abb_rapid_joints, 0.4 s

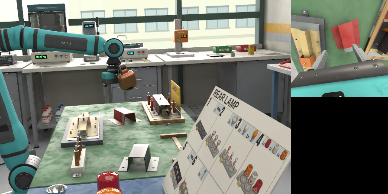R joints -16 -18 117 0 81 70, 457 114 105, 0 0 -100, 80 60 0, 80. Camera 869 -1365 442, -18 96 -21, 98 18 -4
MoveAbsJ [-16.1,-17.6,116.6,-0.2,81.1,69.7], vmax, fine, tool0;
g_MoveTo 79.7;

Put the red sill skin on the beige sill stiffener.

MoveAbsJ [-18.7,-13.8,119.2,0.1,74.4,70.0], vmax, fine, tool0;
